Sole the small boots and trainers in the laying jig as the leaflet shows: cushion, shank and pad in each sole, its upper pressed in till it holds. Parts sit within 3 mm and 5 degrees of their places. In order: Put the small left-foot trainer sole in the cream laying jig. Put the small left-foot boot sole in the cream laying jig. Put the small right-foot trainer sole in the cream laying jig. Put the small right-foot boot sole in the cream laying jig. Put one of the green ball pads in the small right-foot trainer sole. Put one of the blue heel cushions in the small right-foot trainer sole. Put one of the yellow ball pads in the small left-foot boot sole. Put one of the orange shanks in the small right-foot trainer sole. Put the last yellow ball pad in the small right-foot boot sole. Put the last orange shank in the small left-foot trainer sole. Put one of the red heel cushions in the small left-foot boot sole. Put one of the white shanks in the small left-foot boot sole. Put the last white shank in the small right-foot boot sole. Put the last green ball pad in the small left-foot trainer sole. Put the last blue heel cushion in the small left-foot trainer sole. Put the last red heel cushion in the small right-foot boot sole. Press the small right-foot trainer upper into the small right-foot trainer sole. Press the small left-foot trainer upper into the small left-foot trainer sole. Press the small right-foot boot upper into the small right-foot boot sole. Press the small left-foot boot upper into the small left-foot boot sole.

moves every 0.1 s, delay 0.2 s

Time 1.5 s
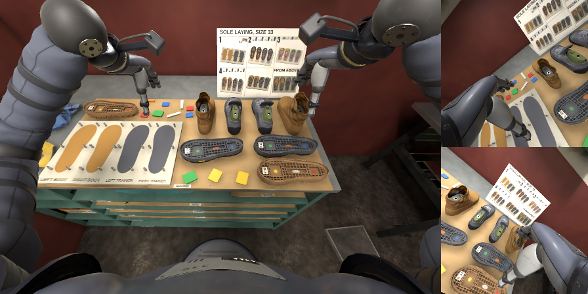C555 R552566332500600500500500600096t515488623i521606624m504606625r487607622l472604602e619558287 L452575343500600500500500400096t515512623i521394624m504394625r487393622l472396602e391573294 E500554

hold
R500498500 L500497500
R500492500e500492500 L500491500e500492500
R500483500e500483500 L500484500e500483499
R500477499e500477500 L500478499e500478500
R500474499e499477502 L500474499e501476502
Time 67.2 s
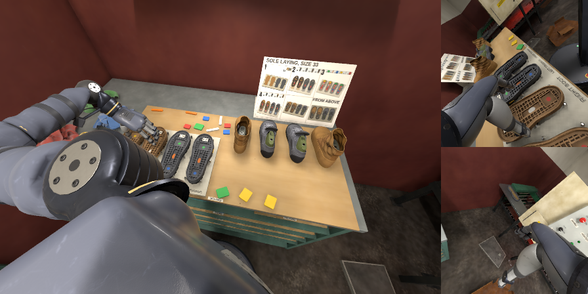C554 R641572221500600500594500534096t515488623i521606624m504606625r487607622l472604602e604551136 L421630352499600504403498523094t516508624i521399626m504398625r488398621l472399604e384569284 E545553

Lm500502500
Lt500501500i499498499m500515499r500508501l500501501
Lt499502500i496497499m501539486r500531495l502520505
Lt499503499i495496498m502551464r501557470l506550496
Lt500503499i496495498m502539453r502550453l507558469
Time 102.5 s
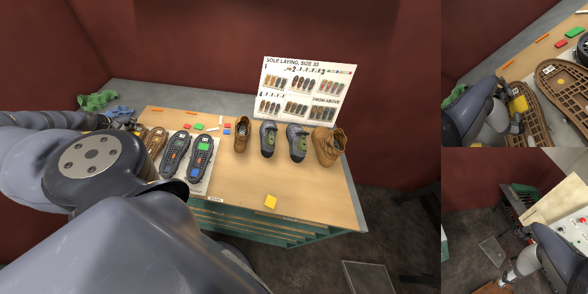C554 R641572220500600500594500534096t515488623i521606624m504606625r487607622l472604602e604551136 L397649376510599504479506402024t516481606i516426608m506457574r490459564l479460557e383553290 E545553

hold
Ll500501501
L500498500
L500489501
L503482504i500501499
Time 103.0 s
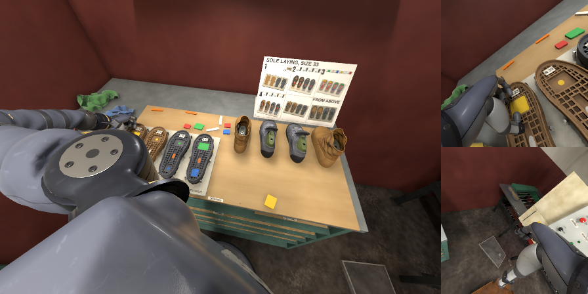C554 R641572220500600500594500534096t515488623i521606624m504606625r487607622l472604602e604551136 L397648376510599504479506402024t516481606i516426608m506457574r490459566l478461559e383552290 E545553

L512485517t500498500i500503499m500500499l501499499
L523492532500501501500i500502500m499500500l501500500
L530499541499501502500i500502500m500500499
L533503542499501503500t500499500m500500501
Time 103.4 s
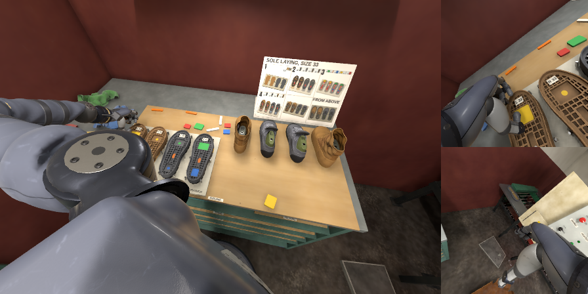C554 R641572221500600500594500534096t515488623i521606624m504606625r487607622l472604602e605551137 L402642384509600504478506403022t516479606i517428607m506457574r490459566l479461559e386546298 E545553

L535503540t500499500i500502500m501500500
L537502536499501502500t501497499i501503499m500500498r500500498l500500498
L537502531499501502500t500499500i500501500m499500500r500501500l500499500
L537504527t500497499i500503499m500500499r500500499l500499499e523504530
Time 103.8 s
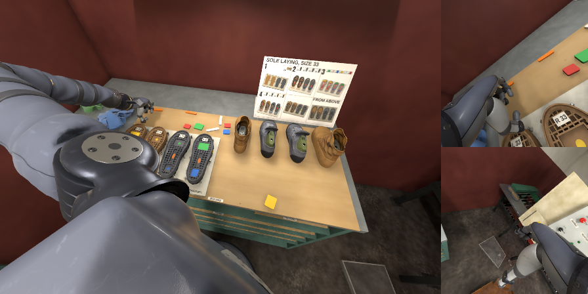C554 R641572220500600500594500534096t515488623i521606624m504606625r487607622l472604602e604551136 L418643401506600502477503403019t516477606i517431607m506456573r490459565l479461559e397543319 E545553

L539503527500501502500t500500501i500501500m500500501r500500501l500500501e517515523
L541503526t500497500i500503500m500500499r500500499l500500499
L542503525500500502500t501500501i500500501m500500501r500500501l500500501
L545502524500500502500t500497499i500503499m500500499r500500499l500500499
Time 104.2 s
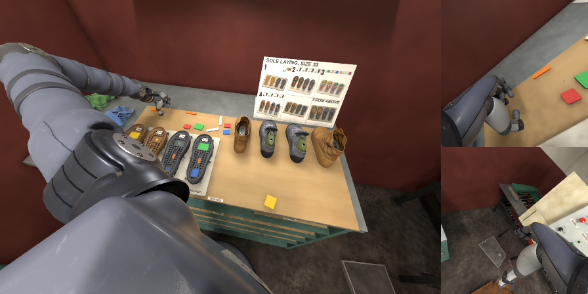C554 R641573220500600500594500534096t515488623i521606624m504606625r487607622l472604602e604551136 L433645412504600501475502403016t516476606i517432607m506457573r490460565l479461559e404546328 E545553

L544505522500500502500t501498500i500500501m500500501r500500501l500500501
L540512518500501502500i500502500
L528517512t500501500i500500501
L512519505t500500501
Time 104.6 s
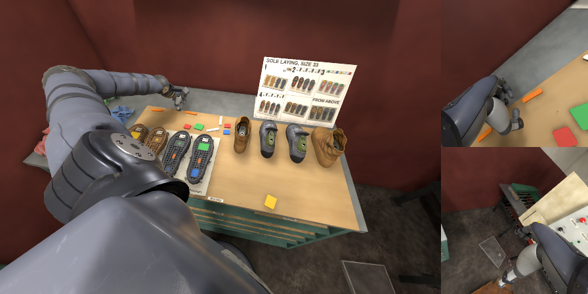C554 R641573220500600500594500534096t515488623i521606624m504606625r487607622l472604602e604551136 L454648422501600500474500403013t517473606i517434608m506457573r490460565l479461559e413564336 E545553

L502514501i500499500
L499506500t500499500
L499501500
hold
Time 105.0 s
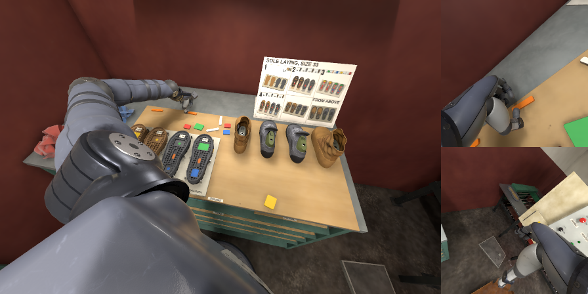C554 R641573220500600500594500534096t515488623i521606624m504606625r487607622l472604602e604551136 L457654424500600500474500403013t517473607i517433608m506457574r490460566l478461560e417569338 E545553

hold
L501503500
L502508500
L503512499
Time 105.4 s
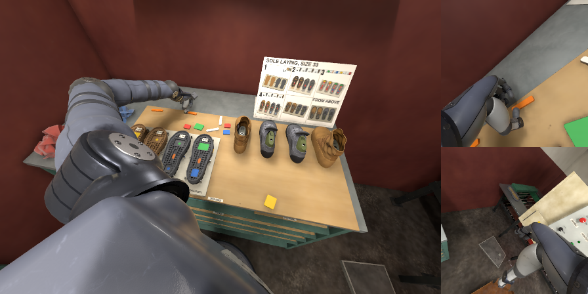C554 R641573221500600500594500534096t515488623i521606624m504606625r487607622l472604602e604551136 L457655424500600500474500403012t517472606i517433608m506457574r490460566l478461560e417570338 E545553

L502512499
L501511500
L501509500
L500506500
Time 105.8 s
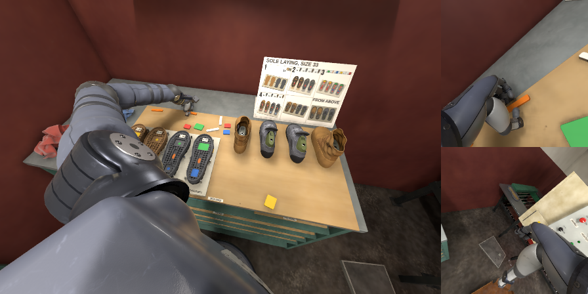C554 R641573220500600500594500534096t515488623i521606624m504606625r487607622l472604602e604551136 L458660424500600500474500403012t517472606i517433608m506457574r490460566l478461560e419573338 E545553

hold
L500500500
Li500501500
Lt500495500i500505500
hold
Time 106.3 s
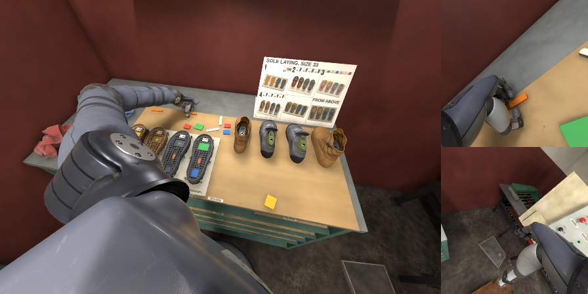C554 R641573220500600500594500534096t515488623i521606624m504606625r487607622l472604602e604551136 L458662424500600500474500403012t517472606i517433608m506457574r490460566l478461560e420574338 E545553

Li500505500
Li501505500
Lt500499500i501505500
Lt500498500i501505500
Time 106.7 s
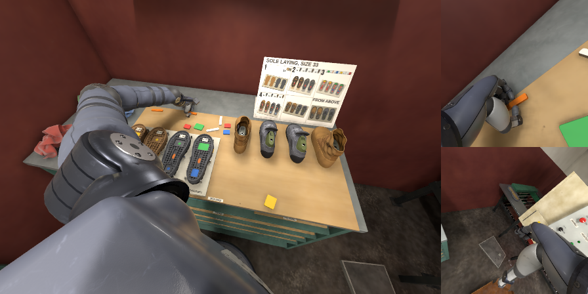C554 R641573220500600500594500534096t515488623i521606624m504606625r487607622l472604602e604551136 L459662424500600500474500403005t517468606i518438608m506457574r490460566l478461560e419574338 E545553

Lt500497500i500505500
Lt500501499i500501499
Lt501498498i501503497m500500499r500500499l500500499
Lt501497498i501504497m500500497r500500497l501500497
hold
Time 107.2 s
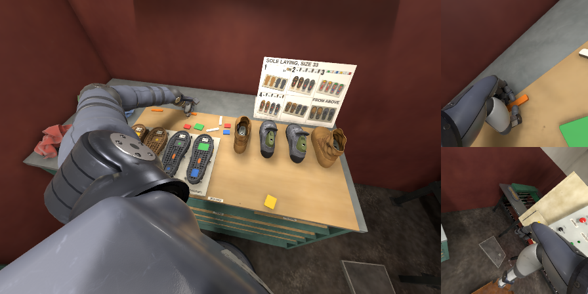C554 R641573221500600500594500534096t515488623i521606624m504606625r487607622l472604602e604551136 L458661424500600500474500403002t517467607i518443609m506457574r490460566l478461560e419574338 E545553

Lm500500497r500500497l501500497
L500498500t500497498m500500497r500500497l500500498
L500494501m500500497l500500498
L500489501m500500497r500500497l500500498
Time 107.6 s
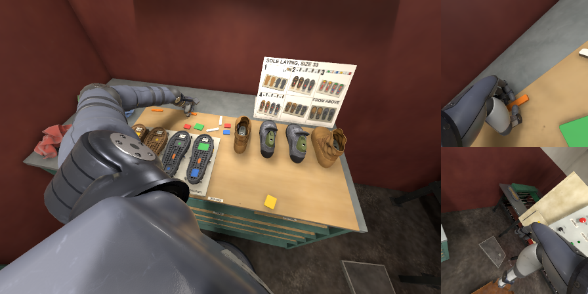C554 R641573221500600500594500534096t515488623i521606624m504606625r487607622l472604602e604551136 L458661424500600500474500403002t518467606i519442608m506457570r491460562l479461556e419574338 E545553

L500485500
L500484500m500500497r499499498l500499498
L500485500
L500490500
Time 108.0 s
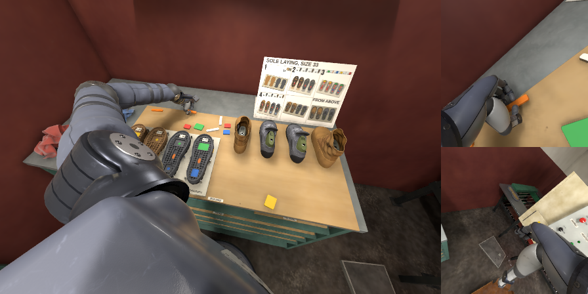C554 R641573220500600500594500534096t515488623i521606624m504606625r487607622l472604602e604551136 L459657424500600500474500403002t518467606i519442608m506457567r491460559l479461554e418572338 E545553

L500496500m500499499r500498499l500499499
L500499500
hold
hold
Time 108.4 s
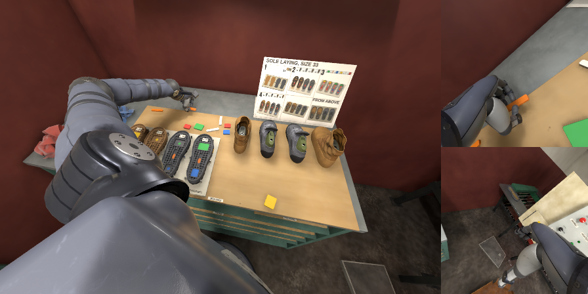C554 R641573221500600500594500534096t515488623i521606624m504606625r487607622l472604602e604551136 L459653424500600500474500403002t518467606i519442608m506456565r490459558l478459552e417569338 E545553

L501499494500503501500t500494497i501507497
L504497485500508501500t500493496i501508496r500500499
L507495473500514501500t500492496i501509496m500499499l500500499
L508494462500520502500r500499499
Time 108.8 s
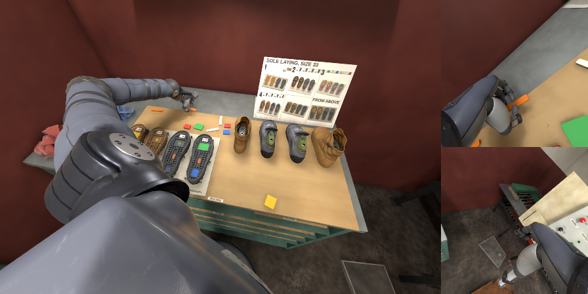C554 R641573220500600500594500534096t515488623i521606624m504606625r487607622l472604602e604551136 L459652421499600500468500405002t518467607i518442608m506456564r490458557l478459552e415567337 E545553

L510493455501523502500
L512492452501525502500
L512493450501526502500
L512492450501526502500
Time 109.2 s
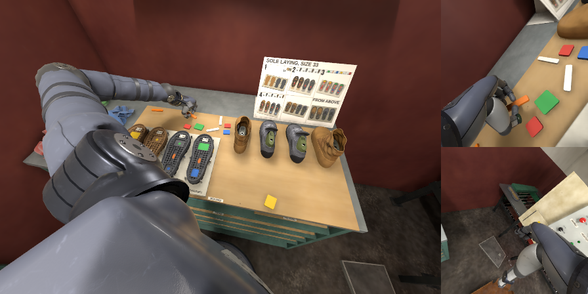C554 R641573221500600500594500534096t515488623i521606624m504606625r487607622l472604602e604551136 L463649405497600502443500418003t517467607i518443609m506455563r490457556l478459551e409558334 E545553

L512491450501526502500
L512490450501526501500
L513490450501526501500
L513491450502526501500
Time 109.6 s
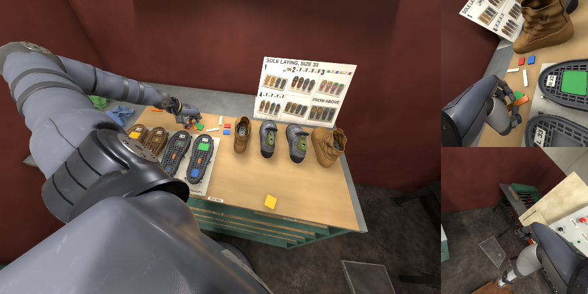C554 R641573220500600500594500534096t515488623i521606624m504606625r487607622l472604602e604551136 L468646384495600507416499447003t517467607i518443609m506455563r490457556l478459551e405546329 E545553

L513492450502526501500
L512492449502526500500
L511493449502526500500
L512494450502525500500
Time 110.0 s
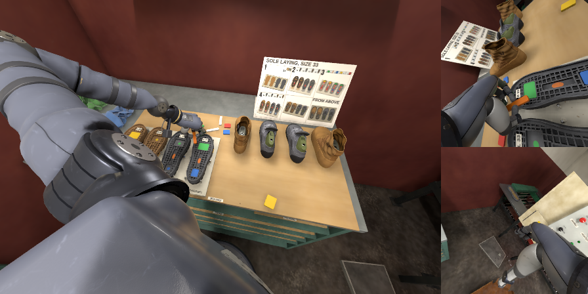C554 R641573220500600500594500534096t515488623i521606624m504606625r487607622l472604602e604551136 L473641359497599513401499488003t517467607i518443609m506455563r490457556l478459551e401539323 E545553

L510502461501520500500
L507514477500512500500
L504520491500506500500
L502518498
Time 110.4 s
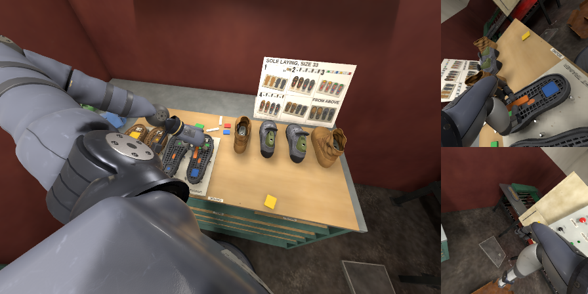C554 R641573221500600500594500534096t515488623i521606624m504606625r487607622l472604602e604551137 L477642343501599516401499517003t517467607i518443609m506455563r490457556l478459551e400539322 E545553

L501511500
L500504500
hold
hold
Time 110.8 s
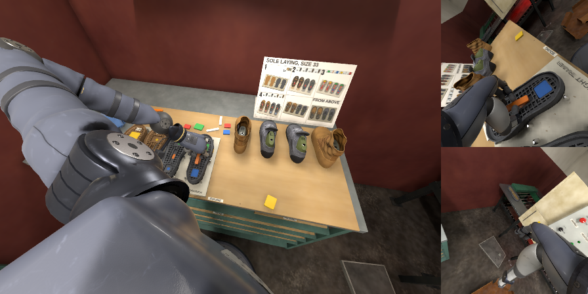C554 R641573220500600500594500534096t515488623i521606624m504606625r487607622l472604602e604551136 L478648342502599515402499519003t517467607i518443609m506455563r490457556l478459551e401543324 E545553

hold
L500500500498497499500
L501501499497495498500
L501503499
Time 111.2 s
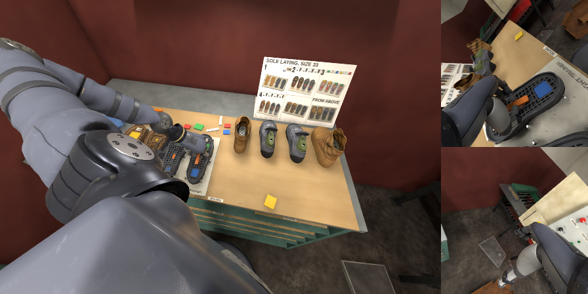C554 R641573220500600500594500534096t515488623i521606624m504606625r487607622l472604602e604551136 L478648342502599514401499517003t517467607i518443609m506455563r490457556l478459551e401543324 E545553

L500503499
hold
hold
L500504501501500499500
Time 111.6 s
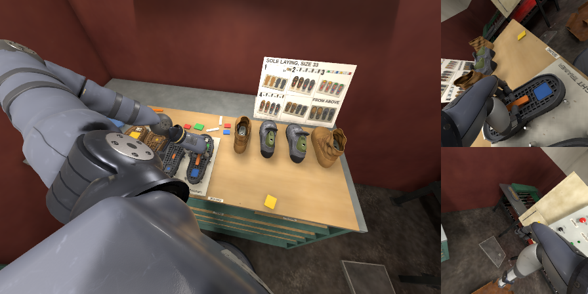C554 R641573220500600500594500534096t515488623i521606624m504606625r487607622l472604602e604551136 L478649341503599513401501514003t517467607i518443609m506455563r490457556l478459551e401544325 E545553

L500507501502499499500
L500505500
L500502499
L500501498
